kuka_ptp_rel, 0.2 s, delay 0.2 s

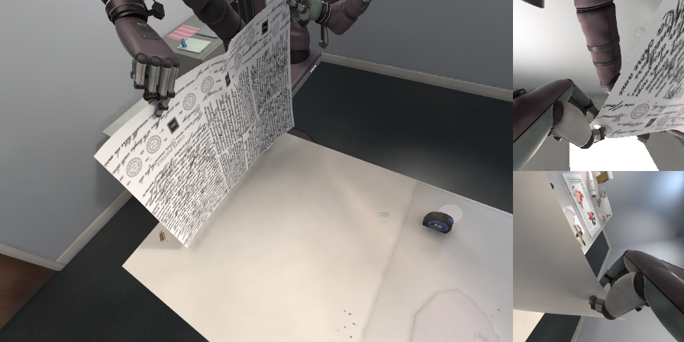R joints -72 -13 -104 38 -20 78 -65, 256 -802 1450, -4 -53 -85, 100 -2 -4, 0, tips 14 36 139, 16 46 143, 7 37 65, -9 36 57, -23 35 52. L joints 7 52 72 106 72 55 133, 259 -280 1425, 1 -83 56, 100 -2 -4, 0, tips 9 -34 140, 16 -45 143, 7 -38 65, -9 -36 58, -23 -35 52. Torso joints 593. Camera 664 -994 1754, -40 42 -81, 83 54 -13

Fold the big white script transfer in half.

; hold
